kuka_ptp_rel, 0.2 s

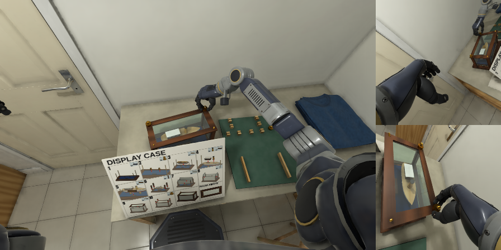R joints 38 53 -66 65 73 -66 -48, 580 -162 974, 0 -1 -100, 50 87 -1, 18, tips 15 30 125, 24 62 126, 6 65 126, -10 40 66, -22 39 60. L joints 95 67 -45 102 99 -94 -28, 377 413 1259, 18 -11 -98, -85 49 -21, 66, tips 15 -6 125, 21 -87 125, 4 -87 125, -12 -88 122, -27 -89 109. Torso joints 728. Base. Head -9 56. Camera 104 -9 1576, 54 -8 -83, -15 -99 0

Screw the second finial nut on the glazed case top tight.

R: PTP_REL {A1 2.87, A2 -4.66, A3 -2.04, A4 9.36, A5 -17.87, A6 4.63, A7 28.62}
R: GRIP(1.7)
R: SET_thumb({thumb_x 0.6, thumb_y 12.9, thumb_z -4.6})
R: SET_index({index_x -1.6, index_y -5.9, index_z -2.6})
R: SET_middle({middle_x -0.7, middle_y -6.3, middle_z -2.3})
R: SET_ring({ring_x 0.0, ring_y 0.0, ring_z -3.1})
R: SET_little({little_x 0.8, little_y 0.0, little_z -3.1})
L: PTP_REL {A1 -0.06, A2 -0.01, A3 -0.05, A4 -0.11, A5 -0.05, A6 0.03, A7 -0.07}
